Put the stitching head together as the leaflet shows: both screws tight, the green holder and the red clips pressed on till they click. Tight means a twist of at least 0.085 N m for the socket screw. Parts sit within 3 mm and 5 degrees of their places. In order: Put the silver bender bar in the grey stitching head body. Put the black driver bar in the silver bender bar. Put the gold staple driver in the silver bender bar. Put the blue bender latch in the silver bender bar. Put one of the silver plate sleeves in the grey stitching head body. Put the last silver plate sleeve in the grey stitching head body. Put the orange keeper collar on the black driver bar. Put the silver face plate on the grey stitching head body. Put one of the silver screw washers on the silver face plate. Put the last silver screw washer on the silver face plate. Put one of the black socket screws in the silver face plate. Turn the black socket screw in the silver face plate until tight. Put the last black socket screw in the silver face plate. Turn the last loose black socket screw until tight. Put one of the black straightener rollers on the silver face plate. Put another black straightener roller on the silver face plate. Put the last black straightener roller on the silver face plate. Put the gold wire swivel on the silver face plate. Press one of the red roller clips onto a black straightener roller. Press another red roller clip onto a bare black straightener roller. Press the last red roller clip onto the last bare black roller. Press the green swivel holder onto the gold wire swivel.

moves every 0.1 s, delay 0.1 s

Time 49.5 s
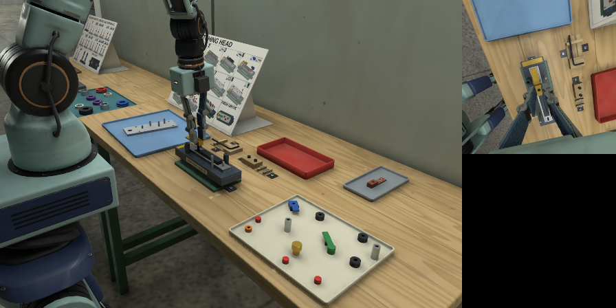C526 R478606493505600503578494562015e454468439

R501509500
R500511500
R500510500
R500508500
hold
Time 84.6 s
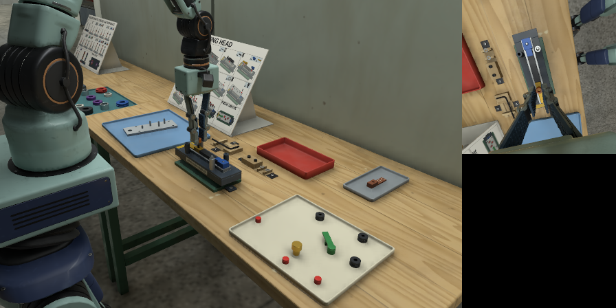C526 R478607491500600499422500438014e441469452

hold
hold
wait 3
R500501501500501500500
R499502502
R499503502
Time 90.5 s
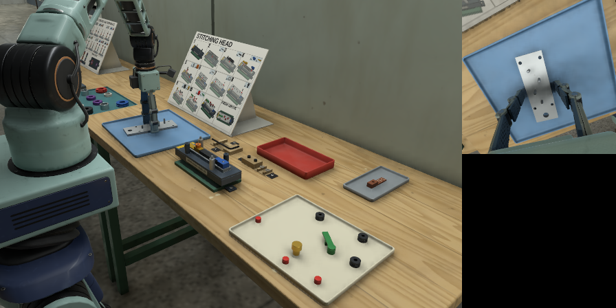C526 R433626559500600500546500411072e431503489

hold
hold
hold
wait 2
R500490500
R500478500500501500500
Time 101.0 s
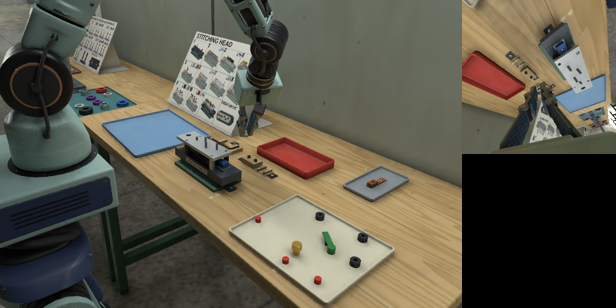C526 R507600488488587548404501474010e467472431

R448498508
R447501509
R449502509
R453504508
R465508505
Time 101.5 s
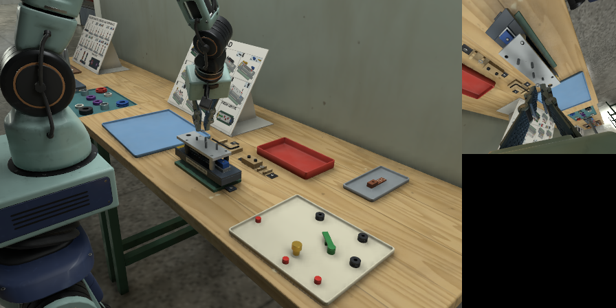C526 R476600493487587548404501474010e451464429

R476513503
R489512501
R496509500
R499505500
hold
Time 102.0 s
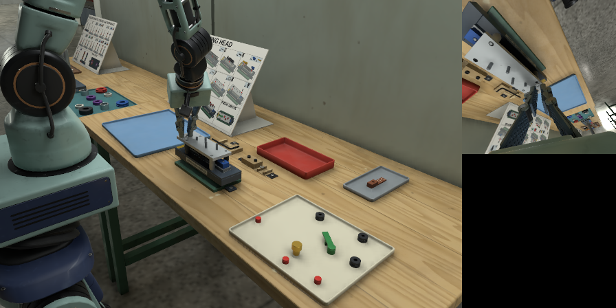C526 R469605494487587548404500473010e454465431

hold
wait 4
R501500499
R502501498
R502502499
R501503501
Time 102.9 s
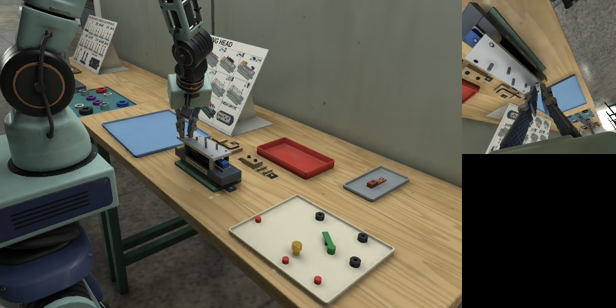C526 R470605493487587548404500473010e455465431

R500503501
R500502500
hold
hold
hold
R500500500501500500506
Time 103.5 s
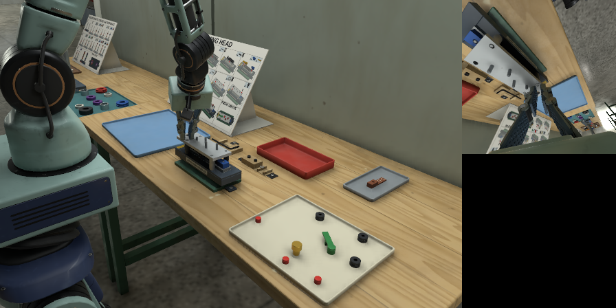C526 R470606493487587548404500473010e456466431

hold
hold
hold
hold
R500499500
R500497500
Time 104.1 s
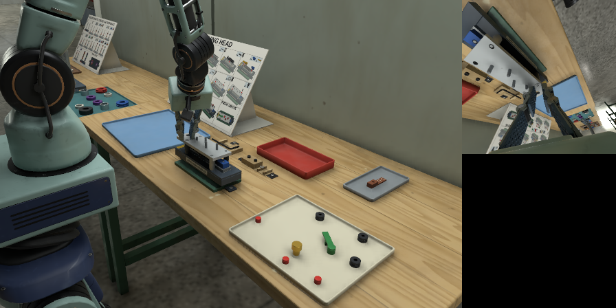C526 R470606493487586548404500473016e456466431

R500497500
hold
hold
hold
hold
R502491500499496497503
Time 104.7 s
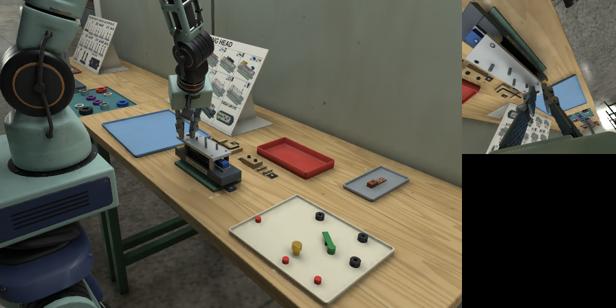C526 R470605493487586548404500473016e455465430

R506483500497490493503
R513482499496483490496
R520487499495478488500
R523491499494477487500
R521494499494476488500
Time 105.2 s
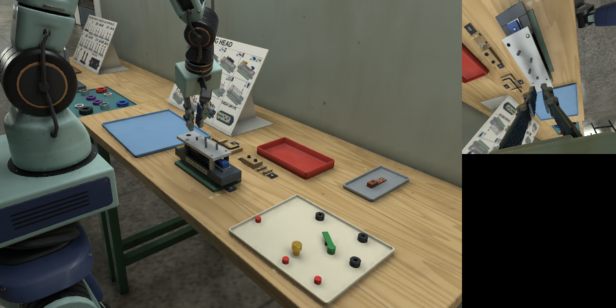C526 R478597493490592538419514443015e447462430

R521497499494475489500
R521499499494475489500
R519500498493476490500
R518500499493475491500
R518501499493475492500
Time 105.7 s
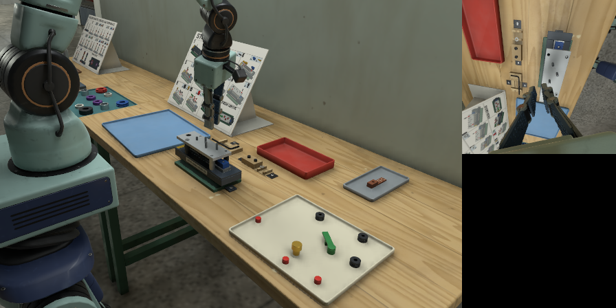C526 R489596492493597524454518413015e449464434

R517501498493475493500
R516500498493475494500
R516500499493474494500
R516500499492474495500
R516500499492474496500
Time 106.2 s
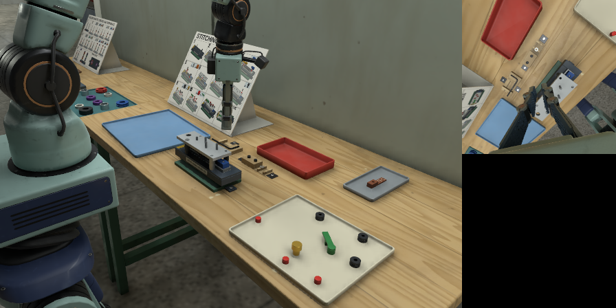C526 R499596491498600506508506401015e454468441

R516502499492474497500
R516503500492474497500
R517503500491474498500
R516504499491475499500
R515506499491475500500
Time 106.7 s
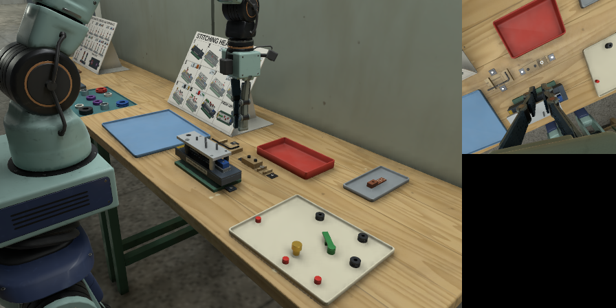C526 R509598491503599490555490417015e459474447

R514507499491474501500
R514509500490474502500
R515510499490474503500
R514512499490475503500
R512514498490476504500
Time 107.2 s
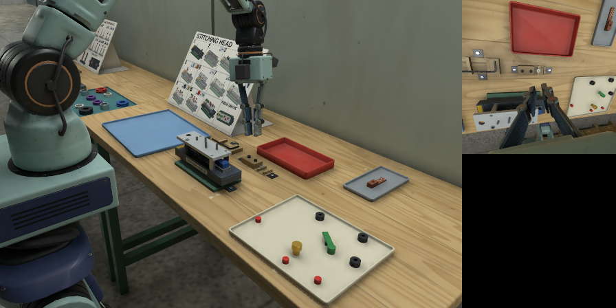C526 R516602491506597475586482452015e465481453

R510516499490476505500
R509518499490475506500
R507520499489475507500
R506522499489477507500
R505524499490478507500
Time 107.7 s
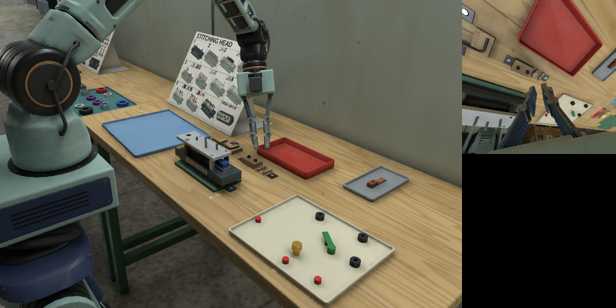C526 R521612491510591460599489500015e472492461

R503523499491480507500
R502518500493486505500
R501512500496493503500e506513504
R500506500
hold
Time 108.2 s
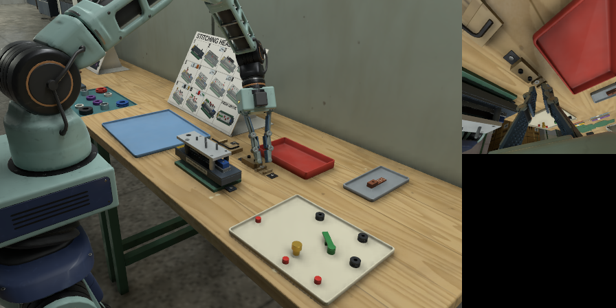C526 R522622490513586451596501526015e476504468

R500500500
hold
hold
R499501499
R499503498
R500505499
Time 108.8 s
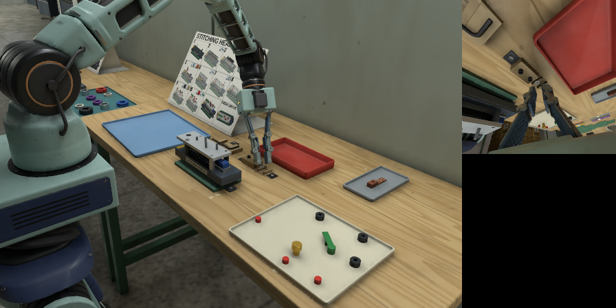C526 R522622490513587452597500526015e476504467

R500506499
R500505500
R500503500
R500502501
R500502501500499500494
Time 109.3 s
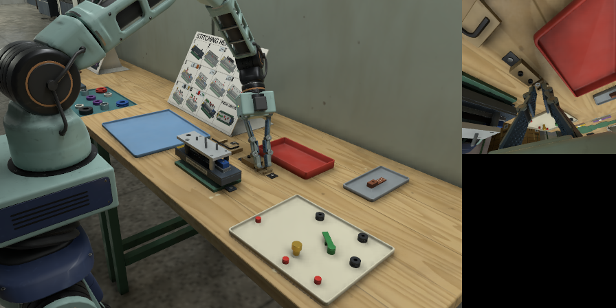C526 R522624490513586451597500526015e477505468

hold
hold
hold
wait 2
R500501500500500500496
R500501500500500500509
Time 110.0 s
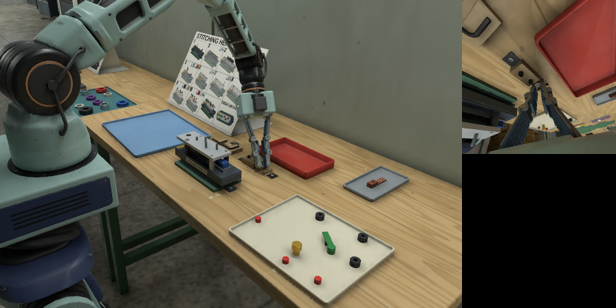C526 R522625490513586451596500527010e477505468

hold
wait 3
R500498500
R500494500
R499484500
R498473500
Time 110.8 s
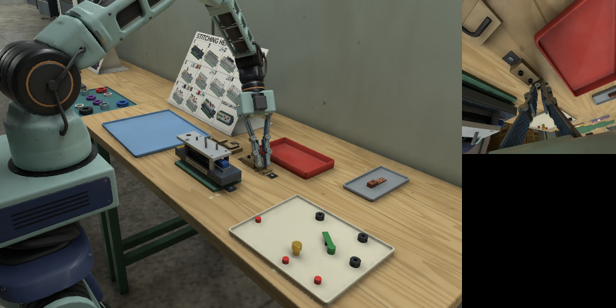C526 R522623490513586451596500527010e476505468

R494462497
R488457493
R476462487500501500500
R466474482
R463486481
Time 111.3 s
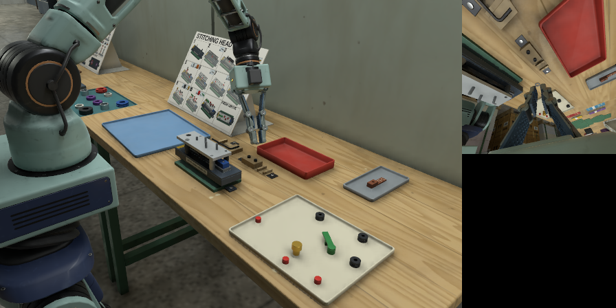C526 R516604487514587452596500527010e469489461

R464497482
R470504485
R478506489
R489507494
R496508498
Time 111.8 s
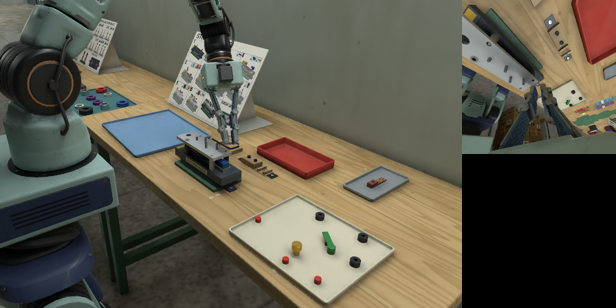C526 R499602478514587452596499527010e461479455

hold
hold
hold
hold
hold
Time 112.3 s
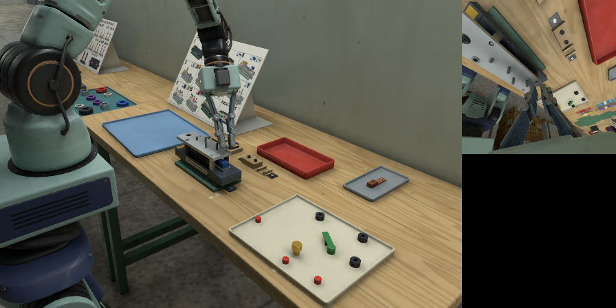C526 R498604477513587452596500526010e461480456

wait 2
R500501500
R500503500
R500504500500499500500
R500504500
R500503500
R500502500
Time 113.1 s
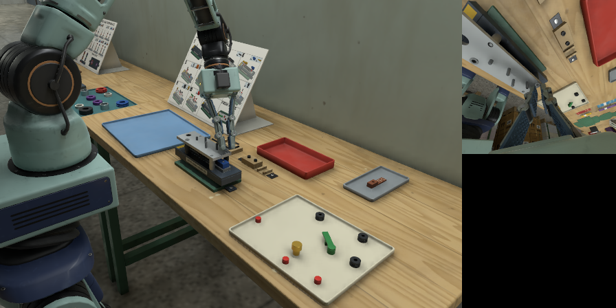C526 R498606477514587452596500527010e461480457

hold
hold
R500500500500500500514
R500500500500500500506
hold
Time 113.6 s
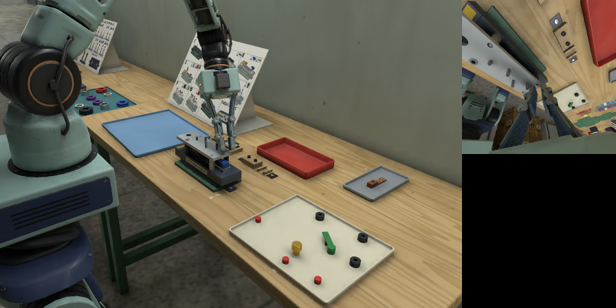C526 R498606477514587452596500527016e461481457

hold
hold
R500499499
R500497499
hold
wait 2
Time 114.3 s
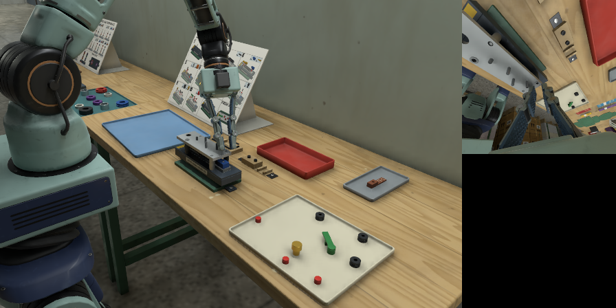C526 R498605477514587452596500527017e461480456

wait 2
R504495506501497502505
R509491514504493505500
R517493525508484510500
R522498532512476515497
R523503534514471516500
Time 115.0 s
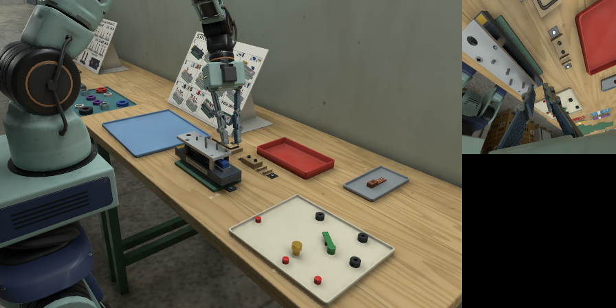C526 R501603484512590459592506540021e463480454

R522508532515469514500
R518518527516469511500
R515527522516470509500
R509531513513476506500
R504529507510483504500
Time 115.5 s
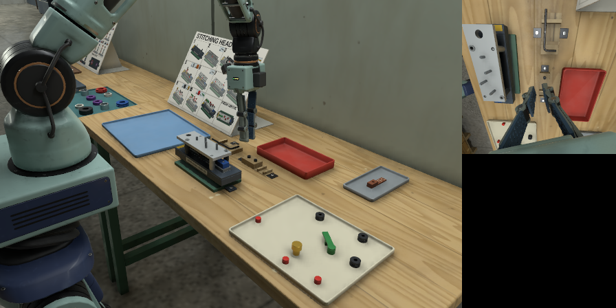C526 R512610500503599489553508584019e478486445

R500521503507490502500
R500512501503496501500
R499505500501499500500
R499502500
hold
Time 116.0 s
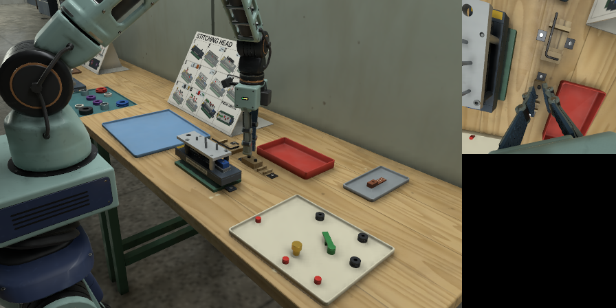C526 R513619501500600499538501593019e484491442

hold
hold
R501505500
R501509500
R501509500
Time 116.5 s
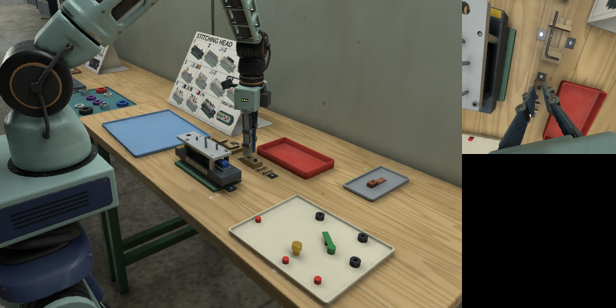C526 R513621501500600500538500593019e485492443

R500506500
hold
R500501500
R500500500500500500481
hold
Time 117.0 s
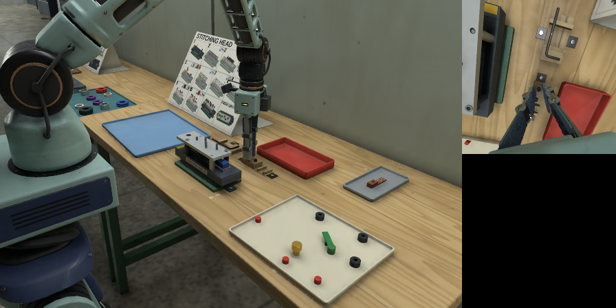C526 R513623501500600499538500593018e485493443

hold
hold
hold
hold
R500494500
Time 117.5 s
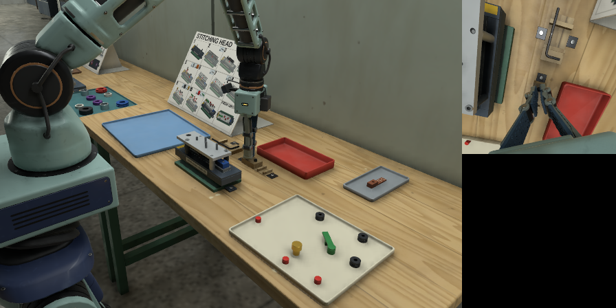C526 R513623501500600499538500593007e485493443

R500487499500499500500
R499478499500496500500
R496471500500493500500
R488463499500487500500
R478460498500481501500
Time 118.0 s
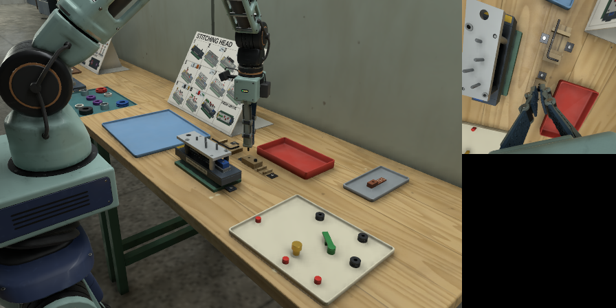C526 R511612501500600500530500595007e482488440

R466467495499476501500e483477482
R457479493499474501500e483480484
R451488492500473500500
R449494493500473501500
R451498493499476501500
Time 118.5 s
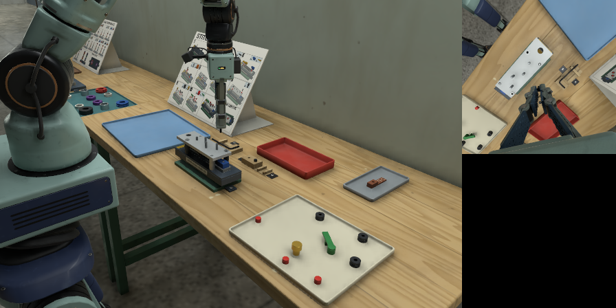C526 R489598498501600500483500599007e472475431

R457500494499480501500
R465502495500486501500
R475504495500491501500
R486507497500495501500
R495508499500498501500
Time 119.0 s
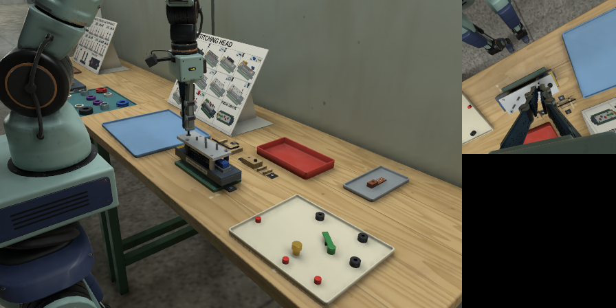C526 R470600494501600500455500589007e464470430

R499506500
hold
hold
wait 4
R501501500
R502503500
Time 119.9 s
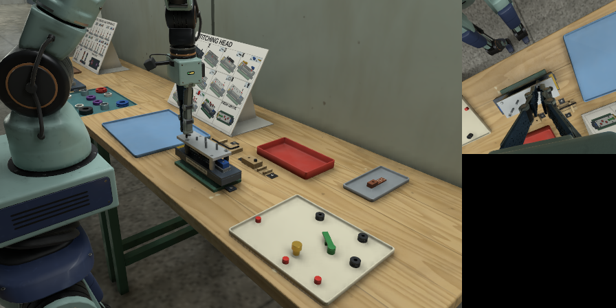C526 R470601494500600500455500589007e465471430

R501504500
R500504500
R500503499
R500502498
R500503499
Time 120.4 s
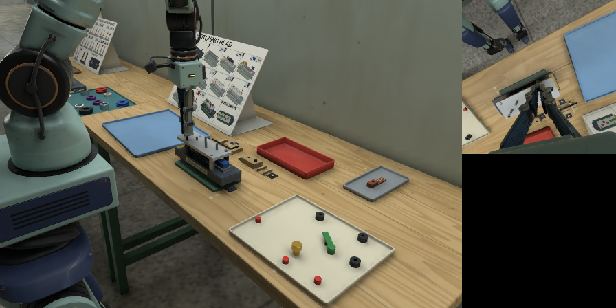C526 R470603494500600500455500589007e466471431

R500505499
hold
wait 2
R500502499
R500499499
R500497499
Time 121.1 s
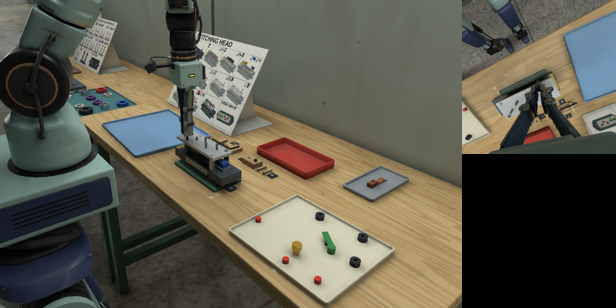C526 R470603494500600500455500589007e466471431

R500496500
hold
hold
R500500500
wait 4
R500501500
R500502500
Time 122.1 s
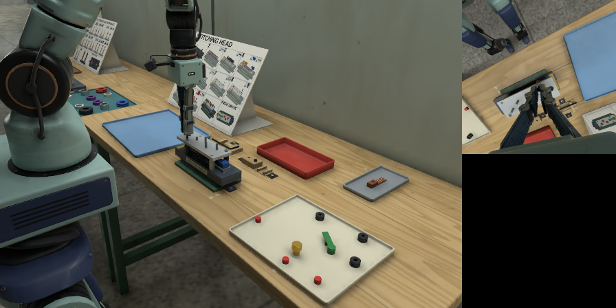C526 R470602494500600500455500589007e466471430

R500503500
R500503500
R500502499
R499502499
R500503499
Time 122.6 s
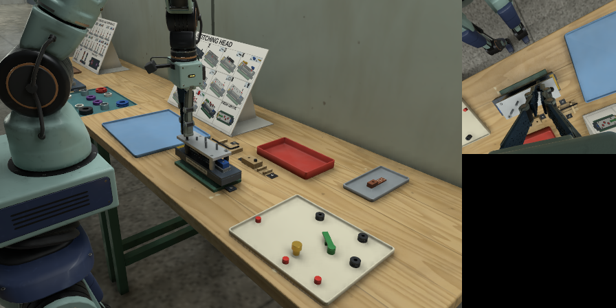C526 R470603494500600500455500589007e466471431

R500503499
hold
hold
R500500500
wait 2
R500503500
R499505500500503500500
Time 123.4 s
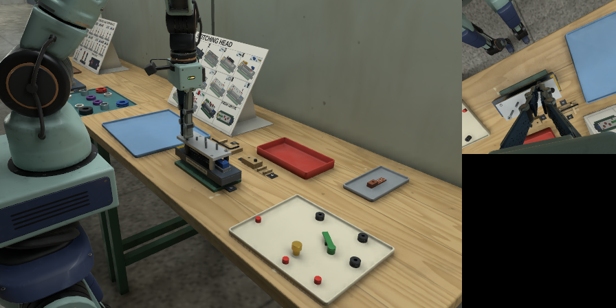C526 R470604494500600500455500589007e467472431

R499504500499522500500
R499503500499543500500
R499503500499552500500
R499503499499554500500
R499503499499554500500
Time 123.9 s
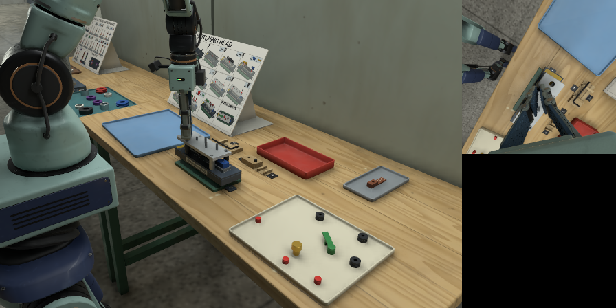C526 R470605494500600500517500599007e462470435

R499503499499553499500
R499503499499554499500
R499503499500554500500
R499503499500554500500
R499503499500555500500
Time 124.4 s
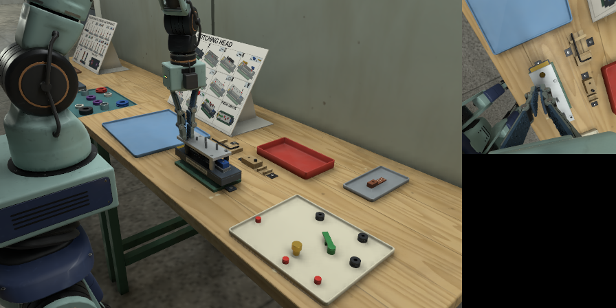C526 R471605494500600500596500527007e452467440

R499503500500554500500
R499503500499554500500
R499503500499554500500
R499504500500553500500
R499503500500553500500
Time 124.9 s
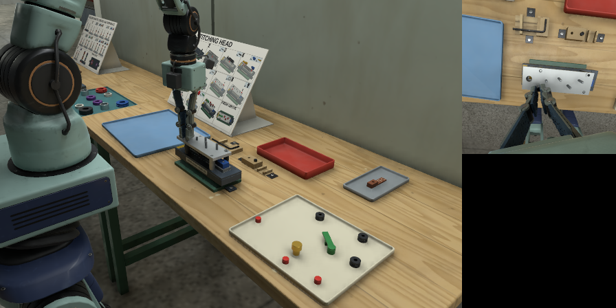C526 R471605493500600500580500440007e447467444

R499503499500554500500
R499503499500554499500
R499503500499554500500
R499503500499554500500
R499503500500554500500
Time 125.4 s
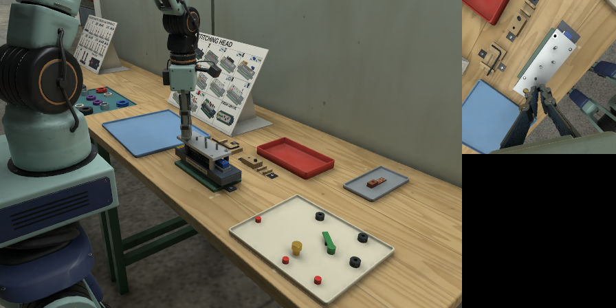C526 R471605493500600500491499400007e441466447

R499503499500554499500
R499503499500554500500
R500503499500554500500
R500503500499551500500
R499503500499531500500
